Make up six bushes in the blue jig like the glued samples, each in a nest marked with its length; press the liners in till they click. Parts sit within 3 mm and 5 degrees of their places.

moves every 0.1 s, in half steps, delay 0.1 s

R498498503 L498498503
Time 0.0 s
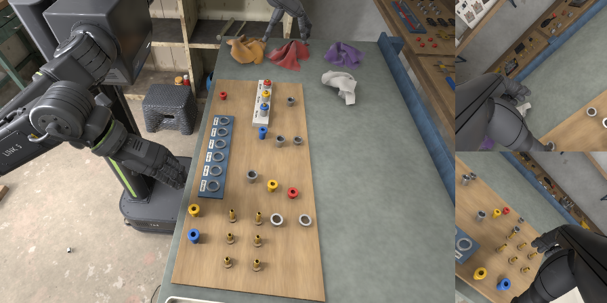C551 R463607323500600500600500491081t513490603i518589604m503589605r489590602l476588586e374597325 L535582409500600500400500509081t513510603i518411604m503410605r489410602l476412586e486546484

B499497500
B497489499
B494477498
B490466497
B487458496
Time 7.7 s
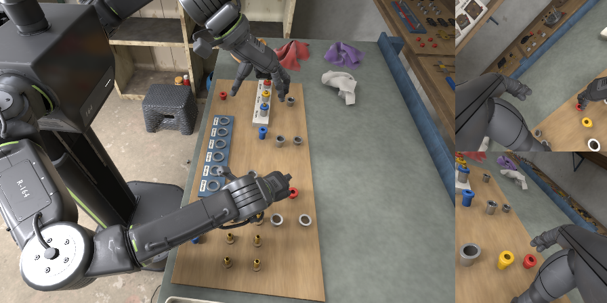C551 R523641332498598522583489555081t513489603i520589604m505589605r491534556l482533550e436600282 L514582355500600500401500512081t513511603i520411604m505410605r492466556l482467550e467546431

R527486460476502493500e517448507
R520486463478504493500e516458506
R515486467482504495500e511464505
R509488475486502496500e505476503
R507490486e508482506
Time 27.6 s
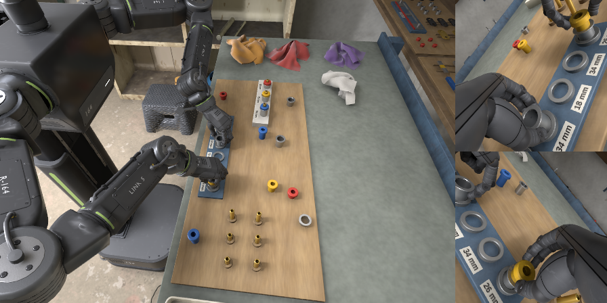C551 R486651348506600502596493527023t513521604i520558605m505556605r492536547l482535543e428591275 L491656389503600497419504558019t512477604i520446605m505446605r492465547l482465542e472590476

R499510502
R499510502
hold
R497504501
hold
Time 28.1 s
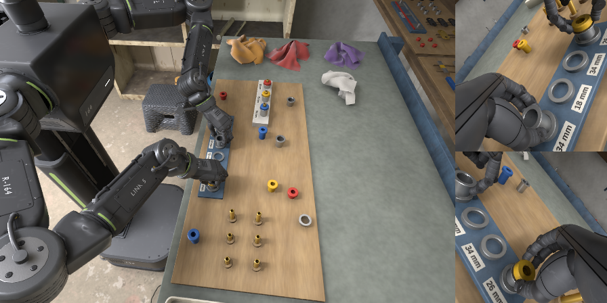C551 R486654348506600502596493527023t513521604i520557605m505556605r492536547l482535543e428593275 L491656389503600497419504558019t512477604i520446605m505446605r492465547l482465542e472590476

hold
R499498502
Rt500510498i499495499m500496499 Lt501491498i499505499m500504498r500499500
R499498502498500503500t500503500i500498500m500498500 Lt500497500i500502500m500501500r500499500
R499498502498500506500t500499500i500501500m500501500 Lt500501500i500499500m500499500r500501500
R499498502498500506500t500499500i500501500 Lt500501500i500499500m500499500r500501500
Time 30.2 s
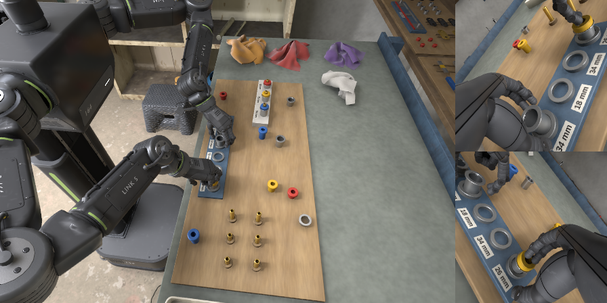C551 R480651347501600500596499527039t513513604i520565605m506565605r492534555l482533550e426590274 L491656389503600497419504558046t512490604i520431605m505432605r492466555l482467549e472589476

Rm500500501
R497510501499500504500
Ri501501501
hold
R497510501i501502501m499501501
R499508502t500497500i501505501m499504501 L499496502
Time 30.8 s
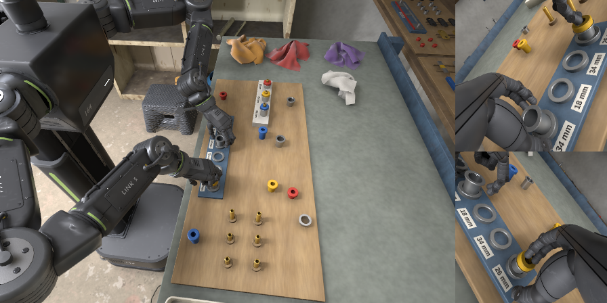C551 R480651347501600500596499527039t513513604i520565605m506565605r492534555l482533550e426590273 L491656389503600497419504558046t512490604i520431605m505432605r492466555l483467550e472590476

R507498497t500496500i501506501m499505501 L499480502
R519488493499498502500i501507500m499506501 L502462504
R546484485i501507500m500505501 L522446517500498500500
R568484478500496500500i500502500m500501500 L543440536
R585490470i499498500m501499500 L568452557500496500500
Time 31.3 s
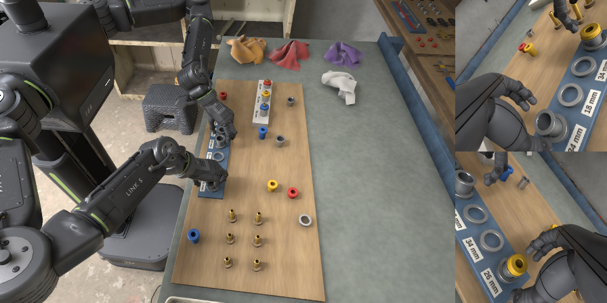C551 R485650345500600500596500528049t513510604i521572606m505571606r492534555l482533550e426589274 L493650390503600497419504558046t512490604i520431605m505432605r492466555l483467550e472586478

R596494468499496497500m501498499 L587468572
R600498465 L600484581498496499500e472478546
R601498464499496497500e538490525 L605490584498496499500m501499500e476480537
R600498461e542492528 L606494587e481486528
R600498461501496496500e543492529 L604494586501496498500e489490517
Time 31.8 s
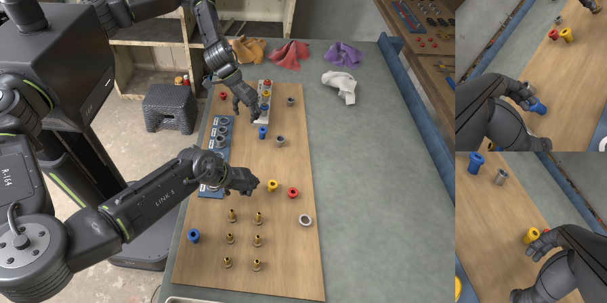C551 R505650338500600500595500531047t513509604i520569606m506569605r492534555l482533550e432587277 L511645404503600497417504556046t512490604i520431605m505432605r492466555l483467550e466580488

R600500461 L602494585501496498500e496494507
R602500462501496496500 L601492583501494498500e501498498
R602500462 L602492585e504502493
R600502461499498497500 L602494585501496498500e509510487
R599504463501498496500 L603498583499496497500
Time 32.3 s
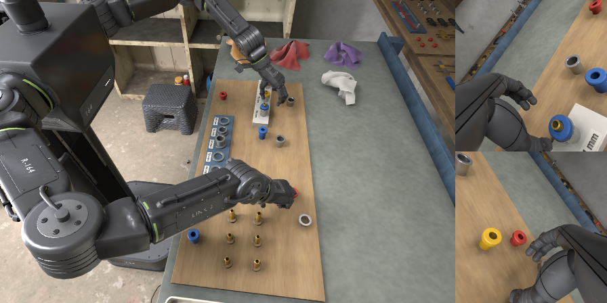C551 R530650329501600501594498534047t513509604i520569606m506569605r492534555l482533550e442586285 L537644425503600497416504553047t512490604i520431605m506431605r492466555l483467550e465578490

R594510466501496496500 L598512580501496498500
R578520473 L580536567501496498500
R558528478499496497500 L559556549501496498500
R533530486 L532558528
R513524492 L511544512
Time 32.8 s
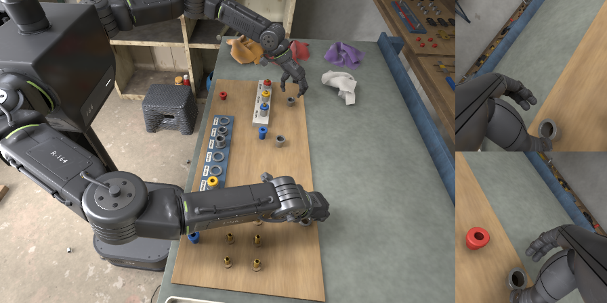C551 R547653323502600502593497536047t513509604i520569606m506569605r492534555l482533550e453594298 L555648439503600497414504551047t512490604i520431605m506431605r492466555l483467550e468586484

R501514498 L499524502
L497510498
L497502498
hold
R497500501
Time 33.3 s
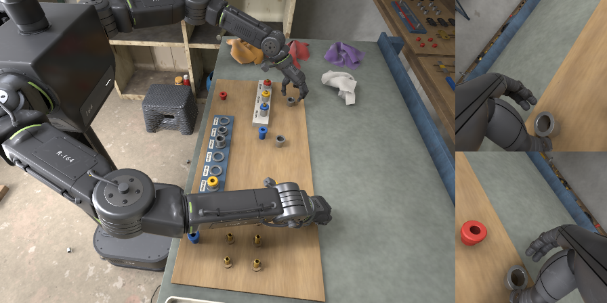C551 R549656322503600501593497537047t513509604i520569606m506569605r492534555l482533550e454596302 L557654441504600497414505551047t512490604i520431605m506431605r492466555l483467550e469590482

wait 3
R494498501 L496496499
hold
hold
R496496499
hold
hold
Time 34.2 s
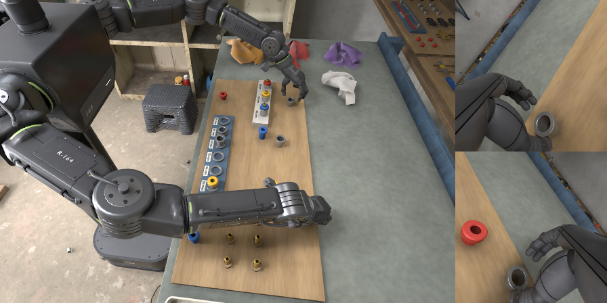C551 R549656322503600501593497537047t513509604i520569606m506569605r492534555l482533550e454597302 L557654441504600498414505551047t512490604i520431605m506431605r492466555l483467550e469590482

R496498499
R496504499t500501500 L497504498t500499500
R492514497t500506500i500497500m500498500 L496512499t501494500i500503500m500503500
R492522497t500502500i500498500 L496522499t500497500i500502500m500502500
R494526498t500503500 L496526499t500497500
R496524499t500507499i500496499m500496499r500500499l500500499 L497524498t500493499i500504499m500504499r500500499l500500499
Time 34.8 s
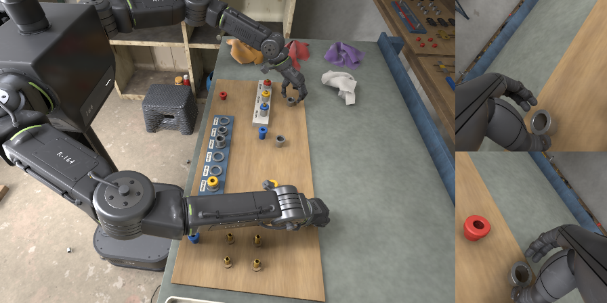C551 R548659321503600501593497537042t513513604i520567606m506567605r492534555l482533550e454598302 L557657441504600498414505551041t513487604i520433605m506433605r492466555l483467550e469591482

R496516502t500501500i500499500m500499500r499500500l500500501 L497516498t500499500i500501500m500501500r499500500l499500500
R494508501t500506500i500496500m500497500r500500499l500500499 Lt500501500m500501500
Rt500497501i500500501m500500501r500500501l500500501 L496502499r500500501l500500501
R496500499t500497500
Ri500501500
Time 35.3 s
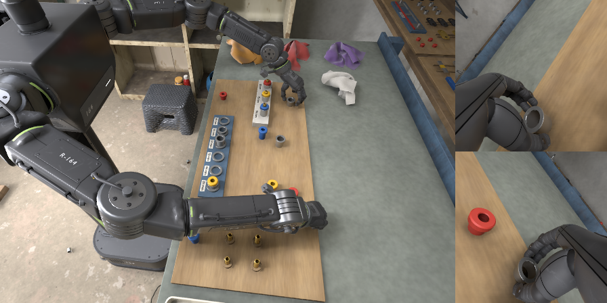C551 R548662321503600501593497537036t513516605i520564606m506565605r492534555l482533550e454600303 L557660440504600497414505551039t513486604i520434605m506434605r491466555l482467550e470593481

hold
hold
R497496501501498498500t500505500i500494500m500495500 L497500501500496500500t500495500i500505500m500505500
R499496502501496498500 L497500501500494500500
R497498501500494500500t500505500i500494500m500495500 L497498501500494500500i500505500
R496498502498492499500t500504500i500494500m500495500 L497498498500494500500t500496500i500505500m500504500e506492492
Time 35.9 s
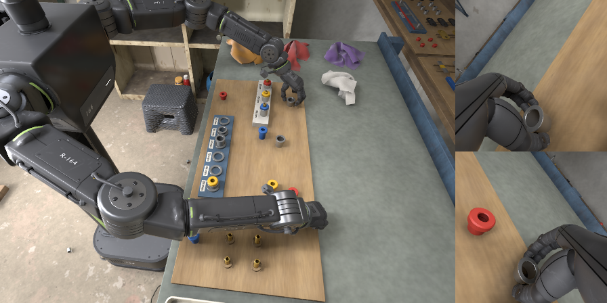C551 R549662321504600502593496537032t513516604i520561606m506562605r492534556l482533550e454600303 L557660441504600498413504549033t513483604i520438605m506438605r492466556l482467550e470593481

Rt500504500i500494500m500495500 L496498499500494500500t500496500i500505500m500504500
R497498501500494500500t500504500i500494500m500495500 L496498499500494500500i500505500m500504500
R496498499500494500500t500501500m500494500 L497496501500494500500t500496500i500506500m500504500
R496494499500494500500t500499500i500499499m500494500 L497494501500494500500t500496500i500506500m500504500
R494478501500496500500t500501500i500497499m500499500 L496478499t500501500i500500499m500504500
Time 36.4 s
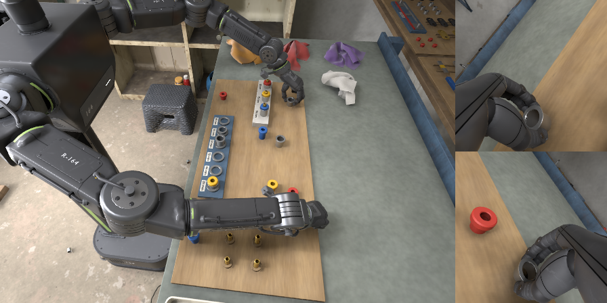C551 R549662321503600502591496542022t513520605i520554606m506555606r492534556l482533550e455601304 L557660440504600498411504545022t513479604i520444606m506444605r492466556l482467550e470591480

R491458506t501508499i500495499m500499499r500500499l501500499 L492458497m500502500
R472436524500498500500t501514497i499493499m499498498r500500497l501500498 L477426492t501493499i499505499r500500499l500500499
R447430544t501514497i499493498m499496498e474442442 L455406485500502500500t501487497i499508499m499503499r500500498l500500498
R421448565t501514496i498492497m499494497l501500498 L424414474500504500500t501487497r500500497
R401474581i498491497r500500498l501500498 L397438463500504500500t501487497i499508498m500504498l501500498e465444549
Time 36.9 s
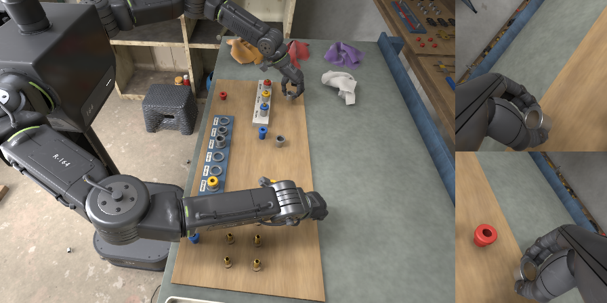C551 R545653325504600501590496544019t512521604i520553606m505553605r492534554l482533549e452595297 L554650439504600498410505544020t513479605i520446606m505446605r492466555l482467549e468584485

R393496590r500500498 L381466455500504500500t501487496i499509497m500505497r500500498l501499498
R393504592502498501500r500500498l500500498 L374484450499504502500t501486496r500500498
R395508593 L373494449499504502500m500505498r500500498l500500498
R397510595r500500498l500500498 L373498449r500500498l500500498
R394512595 L371496448499504502500t502486497r500500498e478498522
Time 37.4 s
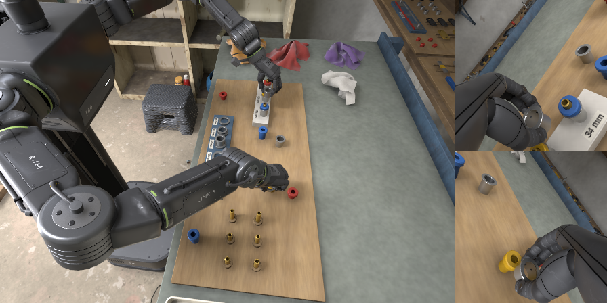C551 R524651344504600501589496545019t512521604i520553605m504553605r492534551l483533546e445587288 L530641430505600498412505546019t512478604i521447605m505446604r492466551l482466547e459576496

R394512595502498501500 L372498447
R395512593m501495499r500501498l500501499 L374506448501504503500r500500498l500500498
R396512592e516522520 L379522451501504503500
R406510584 L403546462
R418512573 L431566474499504502500
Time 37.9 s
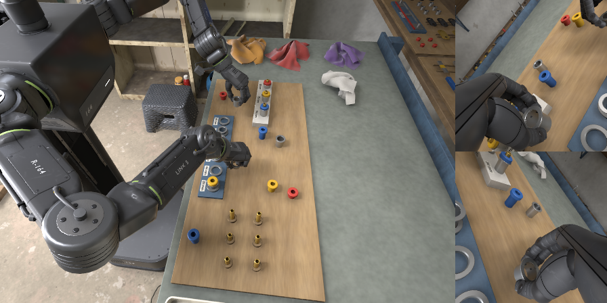C551 R501653364504600501589496545019t512522604i520553606m505553605r492534549l482534544e445592288 L503642419505600498413505548019t512477605i521447605m505446605r492466549l482466544e456578500

R441514552 L462564485499504502500t503486496i498509497r500499499l500499499
R461514534r500501499l500501499 L481548492
L492526497
R489504505500498500500
Lr499499500
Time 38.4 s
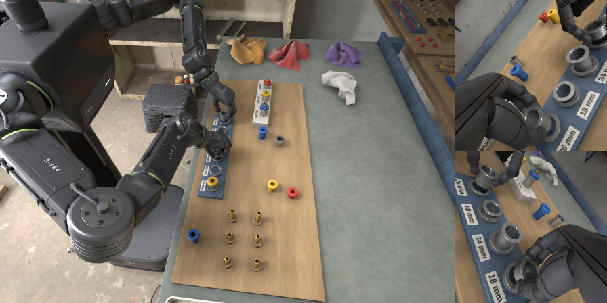C551 R489656375504600502589496545019t512521604i520553606m506553605r492535548l482535543e448596292 L494654416504600497413505550019t512477604i521446605m505446605r492466547l482465543e458585499

hold
hold
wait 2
R500498500 L500498500
R501500498
hold
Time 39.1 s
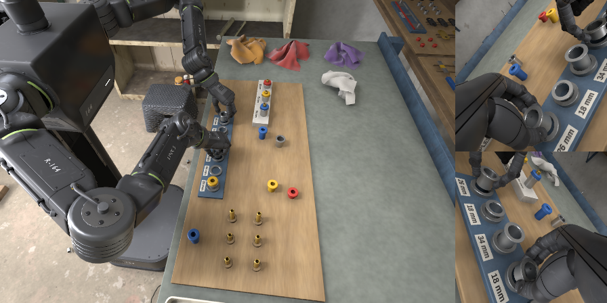C551 R489657376504600502589496546019t512521604i520553606m506553605r492535547l482535543e448596292 L494654416504600497414505550019t512477604i521446605m505446605r491465547l482465543e458585499

hold
hold
R498498499498500499500 L498500499501500498500
R497500501491500496500 L497502501504500493500
R499504502482500491500 L496504499507500490500
R499506502484500492500 L496508499
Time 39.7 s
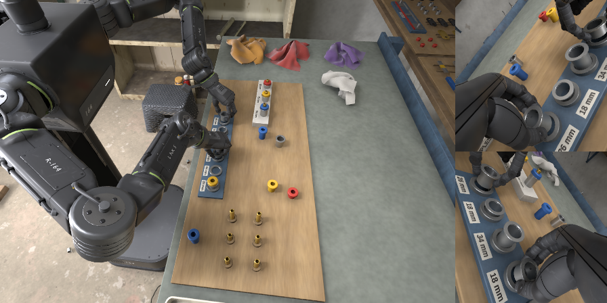C551 R489657375505600499589496546019t512521604i520553606m506553605r492535547l482535543e448596293 L494655416506600499414506550019t513477604i521446605m505446605r491465547l482465543e458585498

R499506502 L496510499503500495500
L498512499e507500493
R498502499 L498512499t502487496i498510497m500504499r500499499
hold
hold
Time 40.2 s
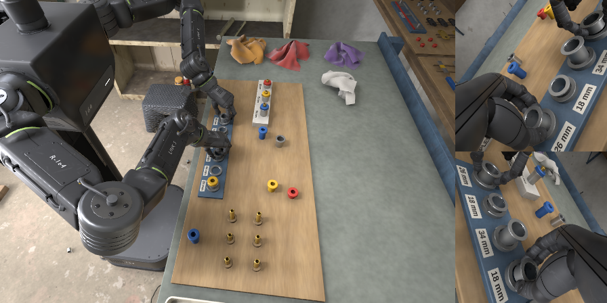C551 R490658375508599493589496546019t512521604i520553605m506553605r492535547l482535543e450597295 L494657416509600501414507550019t513477604i521446605m505446605r491464547l482465543e459586497

hold
R498500499500502500500t502510498i499493498m499496498r499501499 L497500501500502500500t502490498i498508498m500503499
R498500499500504500500t501503499i500498499m500499499r500501500 L497498501500504500500t501497499i499503499m500501499
R498500499500506500500t500499500i500501500m500501500r500499500 L498498499500506500500t500501500i500499500m500499500
R497500501500506500500i500502500m501502500r500499500 L498498499500506500500t500501500
R497500501500506500500t500499500i500503500m500502500 L498500499500506500500t500501500i500498500m500498500
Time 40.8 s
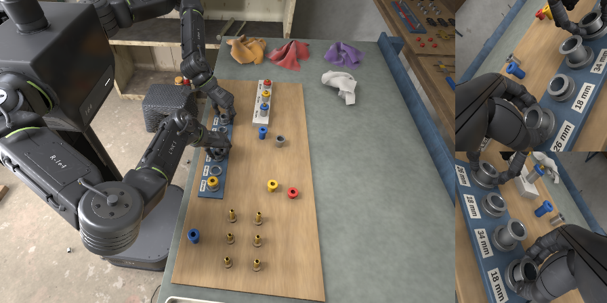C551 R490658375508599493589496545021t513520604i520553605m505553605r492536547l482535543e450597296 L494657416509600500415507552021t513479604i520446606m505445605r491464547l482465543e459586497

R498498499500506500500t500498500i500503500m500503500 L497498501500506500500t500502500i500498500m500497500
R501484498t500495500i500508500m500507500r500500501l500500501 L498490499500506500500t500505500i500493500m500494500r500501501l500500501
R509470494t500490500i500514500m500512500r500499503l501498502 L497480501t500510500i500488500m500489500l501502502
R532464478503502499500t500490500m500512500r500501504l500498504 L497466505499502502500t500509500i500489500m500489500r500502505l500501503
R560466460504502501500t500493500r500499505l500499503e490468479 L496458514r500501504l501502504
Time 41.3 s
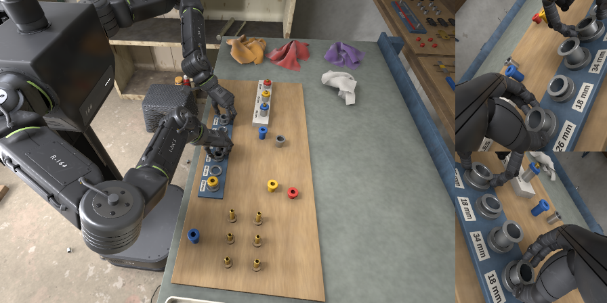C551 R490656375507599493591496541034t512515604i520562605m506561605r492534548l482534544e450596296 L494656416509600500417507556033t513484604i521438606m505438605r491465548l482466543e458585498

R585476444504502501500t500499500m500503500l500500502e488468478 L496460536499502502500l500501505
R599484438504502501500r500499504l500500501e493472486 L496472557499502502500i499499500r500499503
R605490435504502501500r500500502l500500501 L494486575498502503500r500499503
R606492434504502501500l500500501 L494498585r500500502
R605494433506502499500r500500501l500500501 L495506588499502502500r500500501l500500501
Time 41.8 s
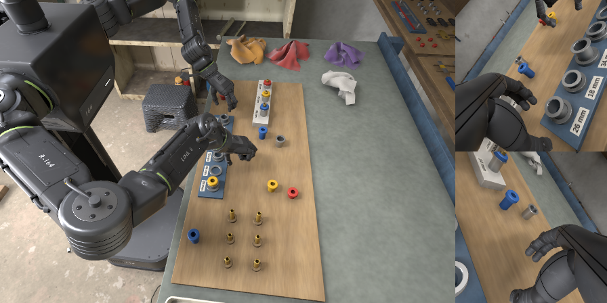C551 R508651364506600496592496540047t512510604i520569605m506569605r492534554l482533547e448590292 L493649425507600499418506557047t513490604i520431606m505431605r492465553l482468549e449581506

R605496433506504499500l500500501 L495510588499502502500r500501501
R606496431506504499500l501500502 L495512583499502502500
R604498430 L495512576499502502500
R594504438504502501500 L494512563501502503500r500500501
R579510447503502499500e527514539 L496512550501502503500
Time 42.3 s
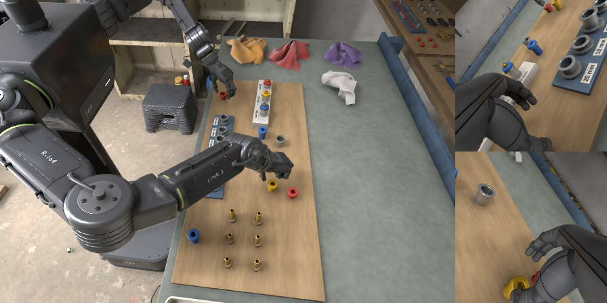C551 R532651349505600500592496538047t512510604i520569605m506569605r492534555l482533549e451590295 L492651443506600497419506558047t513490604i520431606m505431605r492466555l482468550e431584517

R553516463504502498500e518516531 L496512531
R529520478 L498510518e489506502
R511516491 L498506506
L497502501500500500500
hold
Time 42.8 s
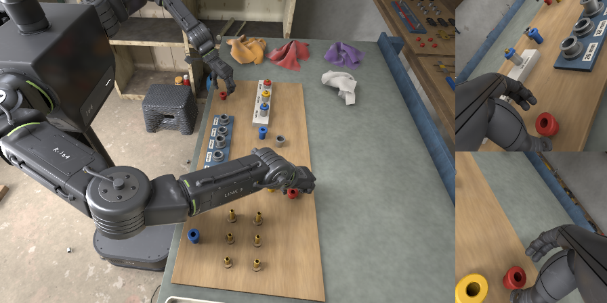C551 R543654342505600502593495537047t512510604i520569605m506569605r492534556l483533550e454593300 L492654451504600497419505559047t513490604i520431606m505431605r492466556l482468550e425586519

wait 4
L497500498
hold
hold
hold
R495506497t500503500i500497500m500497500 L498504499t500497500i500503500m500503500
R495514497t500505500i500495500m500495500 L499512497t500495500i500505500m500505500
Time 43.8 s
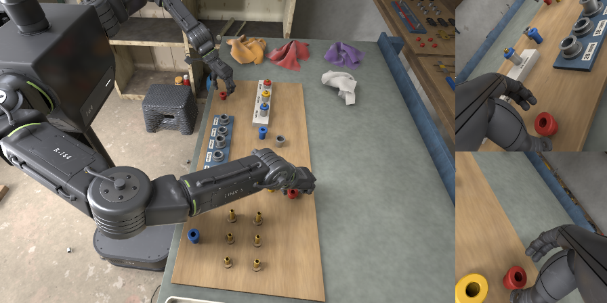C551 R544654342505600502593495537047t512510604i520569605m506569605r492534556l483533550e454593301 L492654451504600497419505559047t513490604i520431606m505431605r492466556l482468550e425586519

R495522497t500505500i500495500m500495500 L499518497t500495500
R497522498t500504500i500496500m500496500 L499518497t500495500i500504500m500504500
R497516498t500504500 L498514499t500496500m500502500r500500499
R496508499t500501500 Lt500499500r500501500
R496504499t500502500i500498500m500498500 Lt500498500i500502500m500501500r500500499
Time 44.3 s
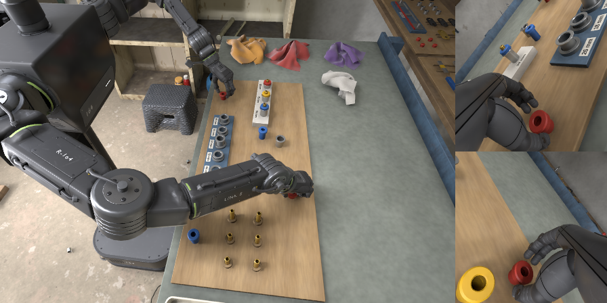C551 R543658341505600502593495537036t512515604i520563605m506563605r492534556l483533550e454596301 L492658450504600497419505559036t513485604i520437606m505436605r492466556l482468550e427586518

Rt500500501i500499500m499500500 L498500499t500501500i501500500r500500501
Rt500500501 Lt500501500
Rt500499500m500501500 Lt500501500
Rt500500499
Rt500505499i500497500m500497500 Li499500500
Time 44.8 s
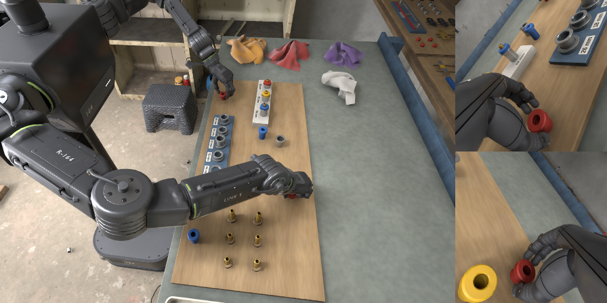C551 R543659341505600502593495537033t512516605i520562605m505563605r492534556l483533550e454596301 L492658450504600497419505559034t513484604i520437606m505438605r492466556l482468550e427586518

R497498501500502500500t500506500i500495500m500495500
R500498500500504500500m500495500 Lr500500499
R500498500500506500500t500504500i500495500m500495500
R498498499500508500500t500499500i499500500m500495500
R497498501500508500500t500502500i499499500m500499500
R497496501500506500500t501508498i499497499m500498499r500500499
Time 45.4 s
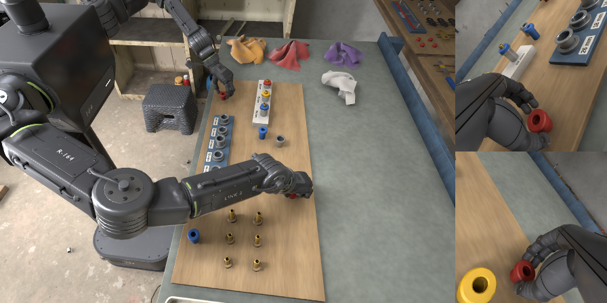C551 R543659341505600502594495535025t512520605i520558606m505557606r492534556l483533550e454596301 L492658450504600497419505559034t513484604i519437606m505438605r492466555l482468550e427586518

R497482501t501513497i500495499m500497498r500500497l500500498
R491462503t501510498e502476494
R472438513t501510498i500494499m500495498e491460477
R448428528500498500500r500500498l500500498e483450467 L496498499
R421440543t501511497r500500498 Le501500498
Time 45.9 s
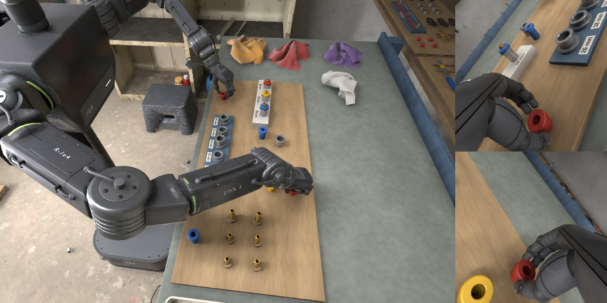C551 R542654342505600501595495531023t513521605i520558606m505557605r492533553l482533548e454592300 L492658450504600497419505559034t513484604i519437606m505438605r492466555l482468550e427586518

R402464557500496500500t501513497i499493498m500495498r500500498l501500498
R391486567t501514496m500494498r500500498l501501498
R387496569501496503500i498493498r500500498
R386498571r500500498l500500498e487502484
R384500570501496503500r500501498l500500498e494502494
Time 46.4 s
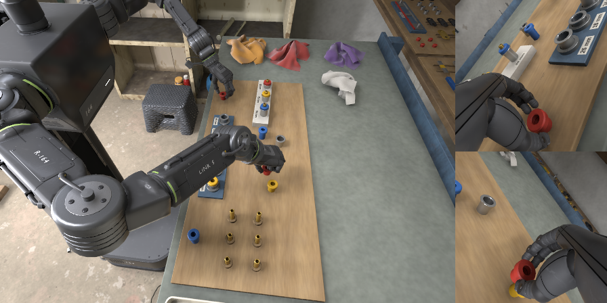C551 R522646355506600501594494533023t512522604i521557605m505557605r492533550l483534545e448587292 L492658450504600497419505559034t513484604i519437606m505438605r492466555l482468550e427586518

R385502568502496501500e498504499
R386502566502496501500
R396504563502496501500
R409506555r499501499l500501500
R435510541
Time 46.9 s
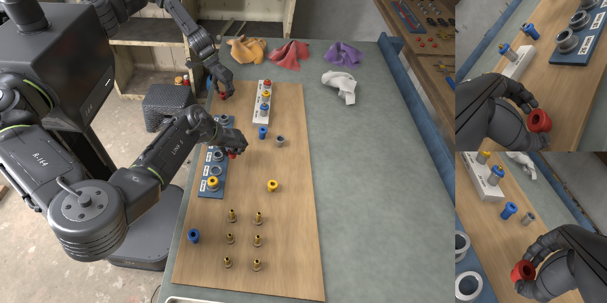C551 R498646370505600502593494535023t512522604i520558605m505557605r492534548l482534543e447588291 L492658451504600497419505559034t513484604i519437606m505438605r492466555l482468550e427586518

R457512525501498503500
R478510512
hold
hold
hold
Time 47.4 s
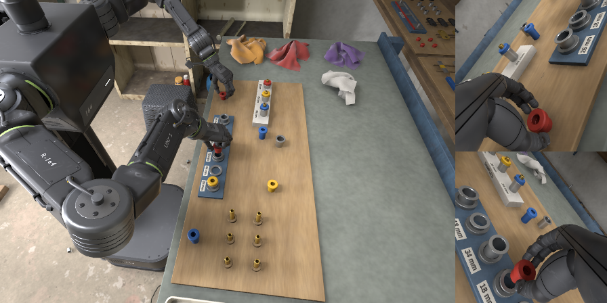C551 R489648375504600502593495536023t512522604i520558605m505557605r491535547l482535543e449591293 L492658451504600497419505559034t513484604i519437606m505438605r492466555l482468550e427586518

hold
R498502499
R498506499
R497510498
R498510496
R498510496
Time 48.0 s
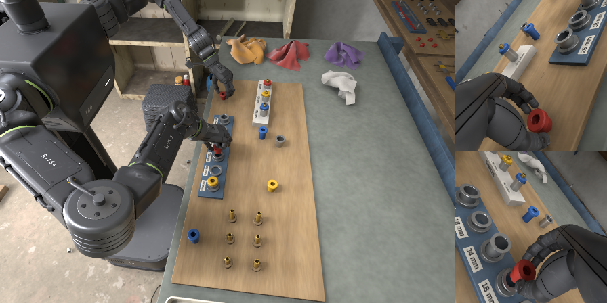C551 R489650375504600502593496536023t512522604i520558605m505557605r491535547l482535543e449592293 L492658451504600497419505559034t513484604i519437606m505438605r492466555l482468550e427586518

R497508498
R497508498e502498504
R498508499
R498506499
R498506499
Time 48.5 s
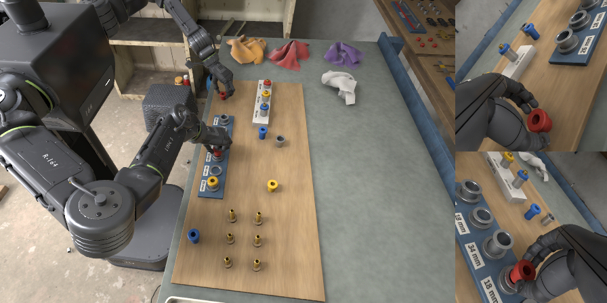C551 R489652375504600502593495536023t512522604i520558605m505557605r491535547l482535543e449592293 L492658451504600497419505559034t513484604i519437606m505438605r492466555l482468550e427586518

R497508498
R497512498503500499500
R497512498
R498514496504500501500
R499512497503500499500
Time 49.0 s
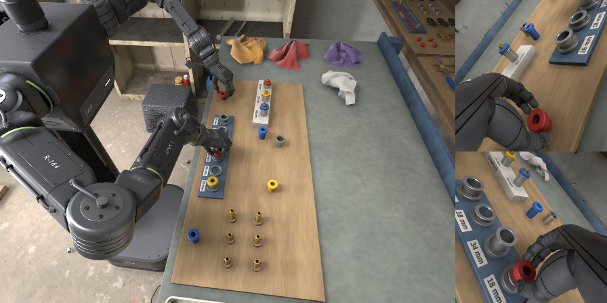C551 R489654375504600503593495536023t512522604i520558605m505557605r491535547l482535543e449594293 L492658451504600497419505559034t513484604i519437606m505438605r492466555l482468550e427586518

R498512499
R498508499
hold
hold
R498502499499500502500t500510498i500494499m500496499r500501500 L498500499t500497500i500504500m500502500
R498500499498500503500t500503500i500498500m500498500 Lt500495500i500506500m500505500
